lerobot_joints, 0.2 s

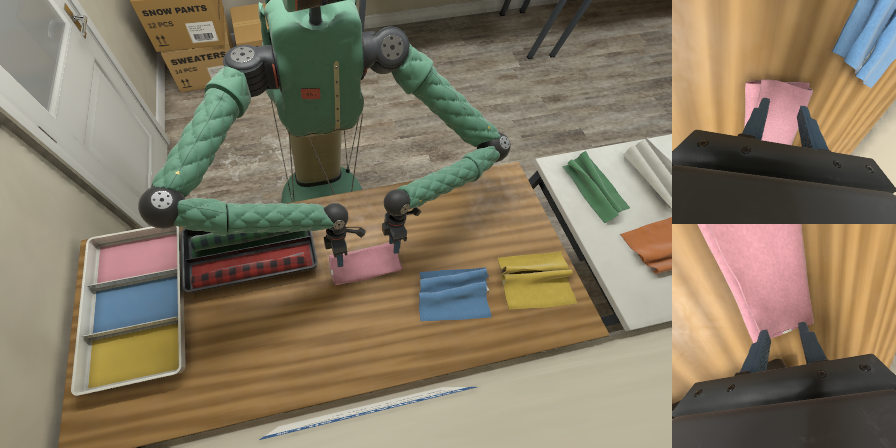R joints 93 34 -114 122 -124 72 7, 663 -48 70, 37 0 -93, 93 1 37, 40. L joints 49 47 -64 127 44 -93 159, 656 163 73, 37 0 -93, 93 1 37, 40. Torso joints 689. Base. Camera 1080 -156 1272, -42 9 -90, 21 98 1
{"right_j1.pos": 92.6, "right_j2.pos": 33.8, "right_j3.pos": -113.7, "right_j4.pos": 122.1, "right_j5.pos": -123.6, "right_j6.pos": 71.7, "right_j7.pos": 7.1, "right_grip.pos": 36, "left_j1.pos": 49.4, "left_j2.pos": 47.4, "left_j3.pos": -64.3, "left_j4.pos": 126.8, "left_j5.pos": 44.3, "left_j6.pos": -92.8, "left_j7.pos": 158.9, "left_grip.pos": 36, "t1.pos": 689.0, "forward.pos": 0.0, "left.pos": 0.0, "turn_left.pos": 0.0}

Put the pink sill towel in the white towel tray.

{"right_j1.pos": 93.5, "right_j2.pos": 34.1, "right_j3.pos": -112.4, "right_j4.pos": 121.1, "right_j5.pos": -116.2, "right_j6.pos": 71.3, "right_j7.pos": 3.3, "right_grip.pos": 36, "left_j1.pos": 50.5, "left_j2.pos": 46.8, "left_j3.pos": -62.9, "left_j4.pos": 125.6, "left_j5.pos": 50.8, "left_j6.pos": -95.6, "left_j7.pos": 158.0, "left_grip.pos": 36, "t1.pos": 688.9, "forward.pos": 0.2, "left.pos": -0.1, "turn_left.pos": 0.0}
